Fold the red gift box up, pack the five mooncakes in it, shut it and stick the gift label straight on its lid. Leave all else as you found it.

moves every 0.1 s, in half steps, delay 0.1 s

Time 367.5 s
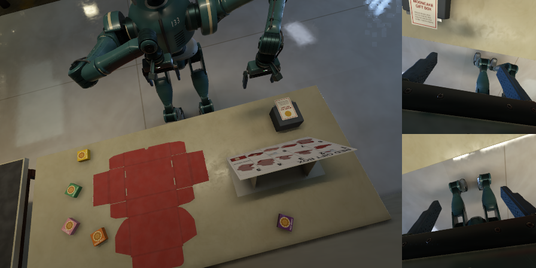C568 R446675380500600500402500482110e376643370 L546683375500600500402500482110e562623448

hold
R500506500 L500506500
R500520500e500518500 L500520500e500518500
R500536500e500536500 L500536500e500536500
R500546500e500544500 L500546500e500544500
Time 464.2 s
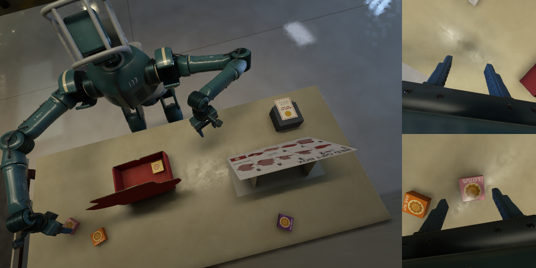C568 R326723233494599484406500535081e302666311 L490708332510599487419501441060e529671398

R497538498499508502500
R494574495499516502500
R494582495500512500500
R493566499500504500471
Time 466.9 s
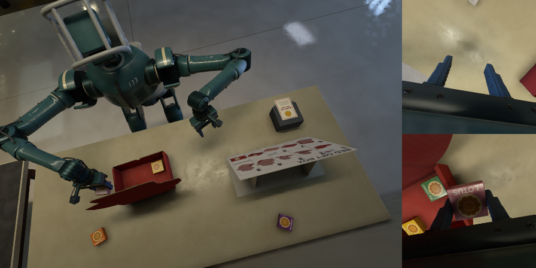C568 R378715277502599483401499485055e308655311 L490708332510599487419501441060e529671398

R582500570500474500500
R549502541501486498500
R516500512501496498500
hold
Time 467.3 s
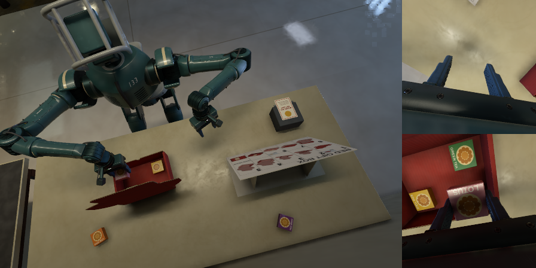C568 R392715289504599483404499471055e315654309 L490708332510599487419501441060e529671398

R498500499
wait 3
R498500499
hold
hold
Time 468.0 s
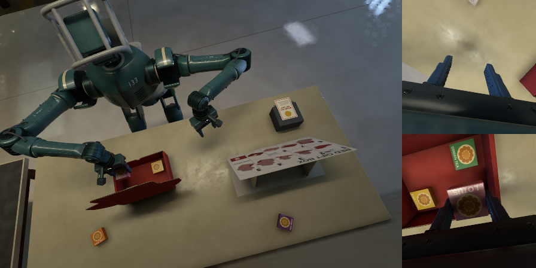C568 R391715288505599484404500471055e315654309 L490708332510599487419501441060e529671398

hold
R504534498 L480482484495476493522e493472461
R507570498 L459462465490450484500
R506578499 L446452455488436480500
R504570501 L441450453485430480500e448422385
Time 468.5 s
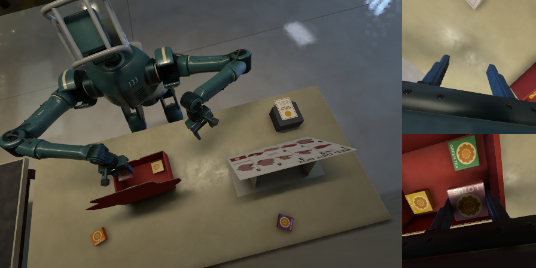C568 R392725288504599484404499471055e317659307 L484702327522597486437503423079e525662382

R503552502 L444452458487436482500e434404406
R500538500 L453460465490446484500e430404434
R500530500 L472478480492468491500e456442468
R500526500
